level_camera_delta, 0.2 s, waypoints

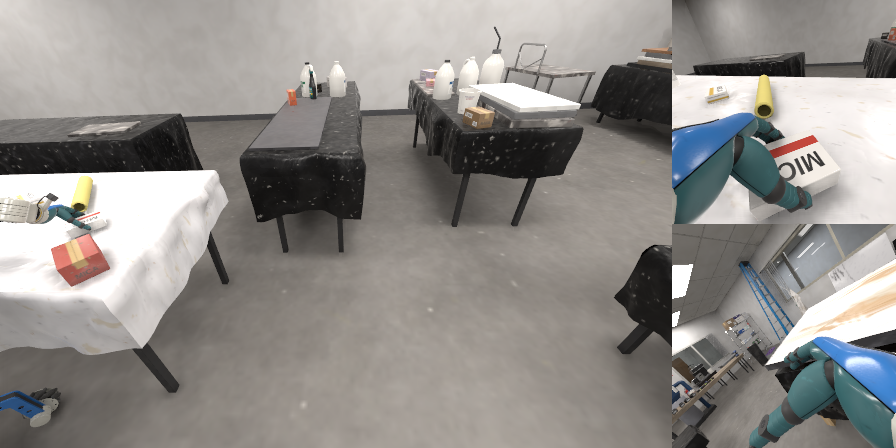R -790 187 127, 97 21 8, 8 0 -100, 96, tips 15 -12 123, 21 106 124, 4 106 125. L -963 559 854, 40 84 37, 68 0 -73, 75, tips 15 -2 125, 21 -92 126, 4 -93 125. Base. Camera 1349, -3 58 81, 100 4 0

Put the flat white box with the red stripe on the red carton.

R500500500 L500474500500500500485t501489500i500507501m500505500 B500500500
